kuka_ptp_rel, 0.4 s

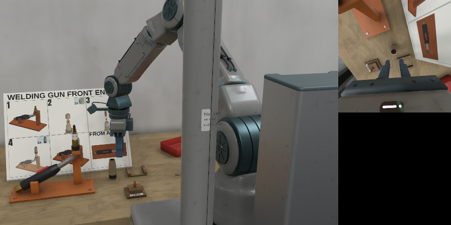R joints -5 46 20 93 -21 45 -42, 585 185 899, 0 0 -100, 97 -23 0, 26. Torso joints 555. Base. Camera -571 330 1373, 93 -25 -28, -26 -97 1

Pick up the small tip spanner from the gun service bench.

PTP_REL {A1 8.42, A2 -3.86, A3 -2.35, A4 9.52, A5 1.42, A6 -6.37, A7 -0.53}
